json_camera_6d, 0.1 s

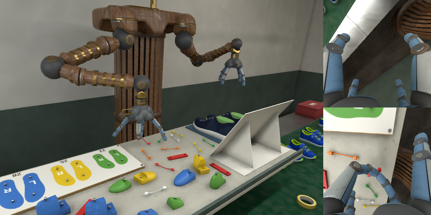R -110 154 1200, -5 95 30, 7 -30 95, 0, tips 0 -8 163, 132 0 169, 0 9 163, -127 0 171. L 544 -206 1824, -5 95 31, -79 15 -60, 195, tips 0 110 179, 110 0 179, 0 -110 179, -110 0 179. Base. Camera 557, 4 -95 -31
{"right": {"position": [-0.110, 0.154, 1.200], "rotation": [-0.996, -0.066, 0.053, 0.070, -0.296, 0.953], "gripper": 0.000, "thumb": [0.000, -0.008, 0.163], "index": [0.132, 0.000, 0.169], "middle": [0.000, 0.009, 0.163], "ring": [-0.127, 0.000, 0.171]}, "left": {"position": [0.544, -0.206, 1.824], "rotation": [0.617, 0.269, -0.740, -0.785, 0.154, -0.599], "gripper": 0.195, "thumb": [0.000, 0.110, 0.179], "index": [0.110, 0.000, 0.179], "middle": [0.000, -0.110, 0.179], "ring": [-0.110, 0.000, 0.179]}, "base": [0.000, 0.000, 0.000]}

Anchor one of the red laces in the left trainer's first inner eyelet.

{"right": {"position": [-0.106, 0.147, 1.198], "rotation": [-0.996, -0.067, 0.052, 0.070, -0.298, 0.952], "gripper": 0.000, "thumb": [0.000, -0.006, 0.161], "index": [0.137, 0.000, 0.166], "middle": [0.000, 0.004, 0.160], "ring": [-0.130, 0.000, 0.169]}, "left": {"position": [0.544, -0.206, 1.824], "rotation": [0.617, 0.269, -0.739, -0.785, 0.154, -0.600], "gripper": 0.195, "thumb": [0.000, 0.110, 0.179], "index": [0.110, 0.000, 0.179], "middle": [0.000, -0.110, 0.179], "ring": [-0.110, 0.000, 0.179]}, "base": [0.000, 0.000, 0.000]}
